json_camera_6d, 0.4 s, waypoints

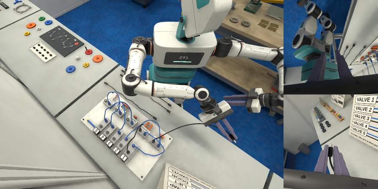R 409 194 648, 62 78 14, -77 56 31, 14. L 491 34 837, -60 4 80, -53 73 -44, 28. Base. Camera 1767, 0 -49 -87
{"right": {"position": [0.409, 0.194, 0.648], "rotation": [-0.164, 0.300, -0.940, -0.771, 0.555, 0.312], "gripper": 0.014}, "left": {"position": [0.491, 0.034, 0.837], "rotation": [0.599, 0.683, 0.417, -0.528, 0.729, -0.436], "gripper": 0.028}, "base": [0.000, 0.000, 0.000]}

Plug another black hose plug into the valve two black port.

{"right": {"position": [0.313, 0.157, 0.591], "rotation": [-0.500, 0.404, -0.766, -0.750, 0.240, 0.617], "gripper": 0.000}, "left": {"position": [0.491, 0.034, 0.837], "rotation": [0.599, 0.684, 0.416, -0.528, 0.729, -0.436], "gripper": 0.028}, "base": [0.000, 0.000, -0.001]}
